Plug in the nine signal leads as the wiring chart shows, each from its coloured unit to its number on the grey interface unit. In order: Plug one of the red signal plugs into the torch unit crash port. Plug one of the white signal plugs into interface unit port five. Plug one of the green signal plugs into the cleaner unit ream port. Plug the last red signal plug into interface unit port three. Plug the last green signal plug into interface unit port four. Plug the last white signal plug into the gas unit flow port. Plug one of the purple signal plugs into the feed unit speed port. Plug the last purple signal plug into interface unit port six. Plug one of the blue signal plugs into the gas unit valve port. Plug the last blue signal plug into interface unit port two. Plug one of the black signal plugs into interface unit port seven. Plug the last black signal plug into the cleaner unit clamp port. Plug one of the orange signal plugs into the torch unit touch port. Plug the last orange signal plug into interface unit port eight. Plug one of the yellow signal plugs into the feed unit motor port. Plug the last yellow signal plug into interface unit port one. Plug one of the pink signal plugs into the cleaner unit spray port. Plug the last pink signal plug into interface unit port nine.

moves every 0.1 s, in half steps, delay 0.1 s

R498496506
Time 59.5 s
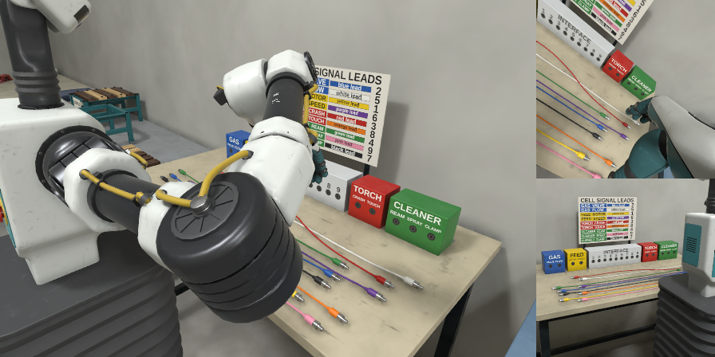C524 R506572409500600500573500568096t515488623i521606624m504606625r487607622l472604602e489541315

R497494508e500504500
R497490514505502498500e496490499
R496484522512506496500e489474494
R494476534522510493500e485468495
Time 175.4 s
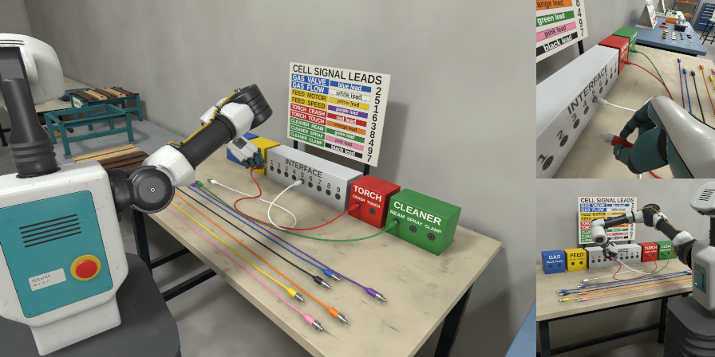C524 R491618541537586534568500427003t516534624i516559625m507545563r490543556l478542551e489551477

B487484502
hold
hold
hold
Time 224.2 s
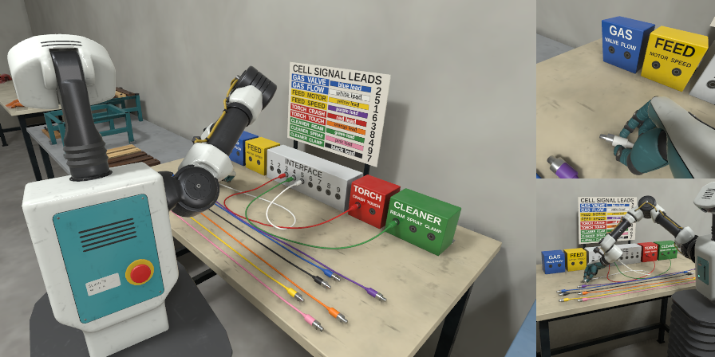C524 R446641557459587529558500582004t515534624i516560625m507545562r490542556l478542551e486541484

hold
hold
R499476497t501507498i501493498
R499456497t501506498i501494498
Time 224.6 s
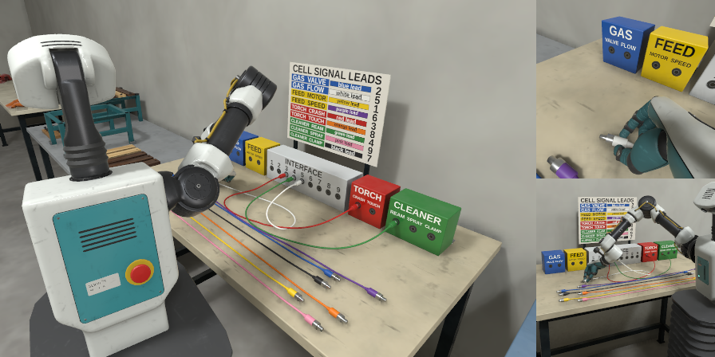C524 R445640557459587529558500582004t515534624i516559625m507545562r490543556l478542551e487541483

R499438497m499500501
R501434496500502500500r500500501l500499501
R516432504499512502500t501505499i500495499m500500502
R532436512496526501500r500499501l501499501
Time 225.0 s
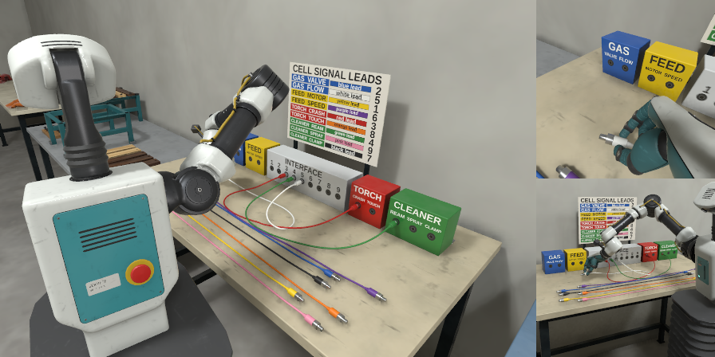C524 R447627558460587530561500580004t516534624i516560625m506545563r490543557l478541552e496539477

R554458515493546502500m500500502r500499501l501500501
R569476514491560501500
R577486511492568504500t501506498i501494498
R576488506493570502500t500507498i501493498m500500499
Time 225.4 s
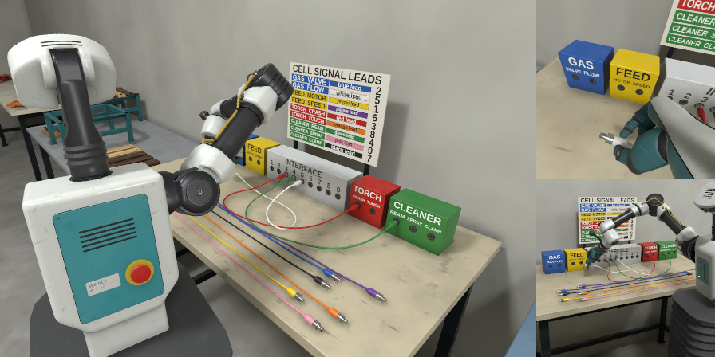C524 R460622561471588538586506551004t516534624i516560625m506544565r490542558l479541552e495538477

R573488497496572501500t501509498i502491497r500501499l500500499
R567488490496570499500t501510497i502490496
R563488485499572497500t501511497i501489496m500501499r500501498
R557488483499570496500i501489496l500501499
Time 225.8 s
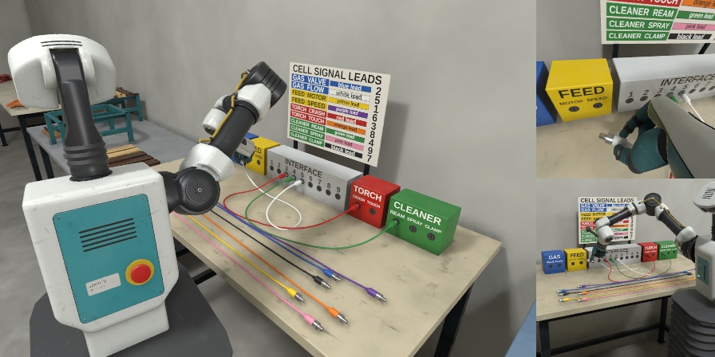C524 R475620560492589545600507504003t516534624i516559625m506545564r490543557l478541552e490537479

R551488478499570496500t501511496
R544488473502570494500
R534488465503570492500
R524490464503568492500t501509497i501491497m500500499
